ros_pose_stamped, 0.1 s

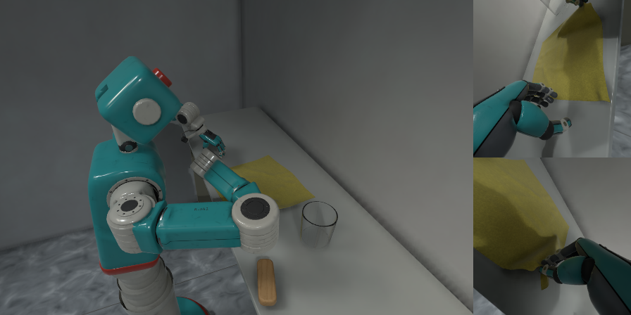R 304 -22 49, 0 0 -100, 100 5 0, 0, tips 10 25 83, 13 32 82, 4 31 83, -8 29 81, -18 30 72. L 294 194 56, 0 0 -100, -83 56 0, 32, tips 10 -10 82, 14 -52 83, 3 -52 83, -8 -52 80, -19 -53 72. Camera 136 -535 546, 26 79 -56, 94 -33 -3
right_pose: {position: {x: 0.3044, y: -0.0222, z: 0.0486}, orientation: {x: -0.691, y: -0.723, z: 0.002, w: 0.000}}
right_gripper: {position: 0.0000}
right_thumb: {thumb_x: 0.0096, thumb_y: 0.0248, thumb_z: 0.0828}
right_index: {index_x: 0.0129, index_y: 0.0320, index_z: 0.0825}
right_middle: {middle_x: 0.0036, middle_y: 0.0314, middle_z: 0.0826}
right_ring: {ring_x: -0.0081, ring_y: 0.0286, ring_z: 0.0807}
right_little: {little_x: -0.0176, little_y: 0.0301, little_z: 0.0724}
left_pose: {position: {x: 0.2936, y: 0.1935, z: 0.0562}, orientation: {x: -0.472, y: 0.882, z: 0.001, w: 0.001}}
left_gripper: {position: 0.0321}
left_thumb: {thumb_x: 0.0096, thumb_y: -0.0098, thumb_z: 0.0817}
left_index: {index_x: 0.0141, index_y: -0.0520, index_z: 0.0828}
left_middle: {middle_x: 0.0029, middle_y: -0.0515, middle_z: 0.0826}
left_ring: {ring_x: -0.0081, ring_y: -0.0520, ring_z: 0.0799}
left_little: {little_x: -0.0186, little_y: -0.0535, little_z: 0.0724}

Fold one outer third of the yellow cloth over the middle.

right_pose: {position: {x: 0.2966, y: -0.0231, z: 0.0260}, orientation: {x: -0.691, y: -0.723, z: 0.003, w: 0.001}}
right_thumb: {thumb_x: 0.0113, thumb_y: 0.0422, thumb_z: 0.0756}
right_index: {index_x: 0.0128, index_y: 0.0220, index_z: 0.0785}
right_middle: {middle_x: 0.0035, middle_y: 0.0275, middle_z: 0.0805}
right_ring: {ring_x: -0.0080, ring_y: 0.0293, ring_z: 0.0806}
right_little: {little_x: -0.0175, little_y: 0.0306, little_z: 0.0720}
left_pose: {position: {x: 0.2827, y: 0.1942, z: 0.0445}, orientation: {x: -0.471, y: 0.882, z: -0.001, w: 0.001}}
left_gripper: {position: 0.0327}
left_thumb: {thumb_x: 0.0102, thumb_y: -0.0097, thumb_z: 0.0816}
left_index: {index_x: 0.0148, index_y: -0.0523, index_z: 0.0832}
left_middle: {middle_x: 0.0030, middle_y: -0.0521, middle_z: 0.0825}
left_ring: {ring_x: -0.0080, ring_y: -0.0526, ring_z: 0.0798}
left_little: {little_x: -0.0181, little_y: -0.0540, little_z: 0.0725}
